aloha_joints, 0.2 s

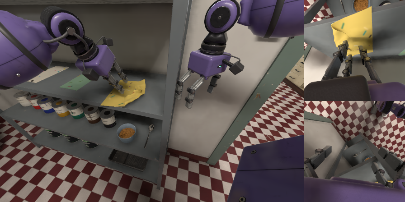R joints 64 130 -27 123 122 -76 29, 436 -361 971, 0 0 -100, 0 100 0, 128. L joints 120 47 -60 94 -94 76 29, 652 -122 986, 24 -44 -87, 72 67 -14, 30. Torso joints 295. Camera 214 -41 1232, 68 -38 -62, -48 -87 0
[2.097, 0.827, -1.039, 1.649, -1.636, 1.327, 0.514, 0.23, 1.114, 2.269, -0.470, 2.149, 2.126, -1.333, 0.500, 1.00, 0.295]

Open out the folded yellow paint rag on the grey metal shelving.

[2.071, 0.852, -1.013, 1.606, -1.576, 1.327, 0.434, 0.24, 1.112, 2.268, -0.467, 2.148, 2.124, -1.335, 0.502, 1.00, 0.295]
